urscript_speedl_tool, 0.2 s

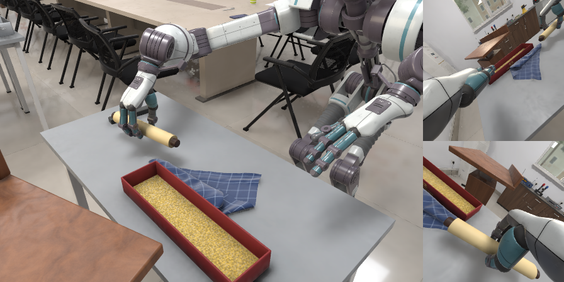R -217 507 848, 1 100 0, -63 1 -78, 32, tips 21 26 153, 30 78 154, 6 78 155. L 302 453 593, -12 99 -7, 85 14 51, 35, tips 72 -128 92, 38 -177 119, 6 -189 126. Base. Camera 1363, -1 55 84, 100 2 0

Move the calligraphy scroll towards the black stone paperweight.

speedl(in_tool([-0.110, 0.086, 0.010, -0.01, -0.01, 0.26]), a=5) # right
rq_move(218) # right
set_thumb([0.000, 0.000, 0.000]) # right
set_index([0.000, 0.000, 0.000]) # right
set_middle([0.000, 0.000, 0.000]) # right
speedl(in_tool([0.000, 0.000, 0.000, 0.00, 0.00, 0.00]), a=5) # left
rq_move(180) # left
set_thumb([0.000, 0.000, 0.000]) # left
set_index([0.000, 0.000, 0.000]) # left
set_middle([0.000, 0.000, 0.000]) # left
set_base([0.000, 0.000, 0.00])
